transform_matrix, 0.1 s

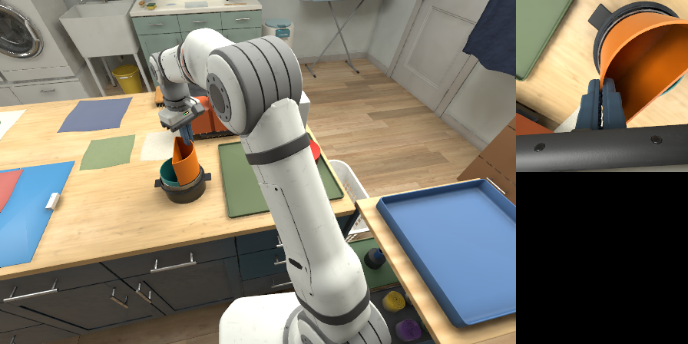R 585 300 174, 0 1 -100, -75 66 1, 2. Camera 3 142 645, 67 -7 -74, -10 -100 0
matrix: -0.659 -0.752 -0.002 0.585 -0.752 0.659 0.006 0.300 -0.003 0.005 -1.000 0.174; gripper: 0.002

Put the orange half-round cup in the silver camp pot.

matrix: -0.659 -0.752 -0.003 0.585 -0.752 0.659 0.006 0.300 -0.003 0.007 -1.000 0.169; gripper: 0.000
